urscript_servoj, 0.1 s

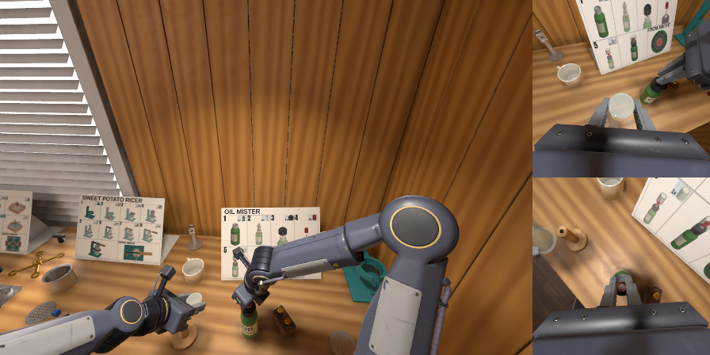R joints 25 23 41 123 123 -36 32, 428 -150 168, 32 13 -94, 39 -92 0, 15. L joints -6 26 15 120 15 6 125, 456 -7 209, 41 -57 -71, -81 -59 0, 42. Torso joints 595. Base. Camera 54 -39 779, 80 -38 -46, -43 -90 0
servoj([0.4380, 0.3964, 0.7204, 2.1519, 2.1407, -0.6291, 0.5620]) # right
rq_move(220) # right
servoj([-0.1102, 0.4510, 0.2693, 2.0990, 0.2587, 0.1013, 2.1897]) # left
rq_move(157) # left
set_torso([0.595])
set_base([0.000, 0.000, 0.0000])

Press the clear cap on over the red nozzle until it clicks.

servoj([0.4461, 0.3994, 0.7246, 2.1486, 2.1544, -0.6324, 0.5472]) # right
rq_move(186) # right
servoj([-0.1126, 0.4483, 0.2675, 2.0985, 0.2590, 0.1042, 2.1911]) # left
rq_move(186) # left
set_base([0.000, 0.000, 0.0001])
